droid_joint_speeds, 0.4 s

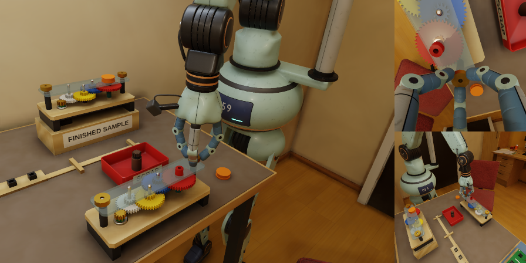R joints -16 33 107 -2 34 168, 455 133 106, 0 1 -100, -87 -48 0, 19, tips 0 -18 146, 16 9 146, -15 8 146. Torso joints 304. Base. Camera 902 434 452, -73 -49 -48, -60 80 10

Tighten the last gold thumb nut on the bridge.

[0.00, 0.01, 0.00, 0.00, 0.00, -0.17, 0.84, 0.000, -0.032, 0.012, 0.038, 0.022, 0.016, -0.035, 0.020, 0.015, 0.000, 0.000, 0.000, 0.000]
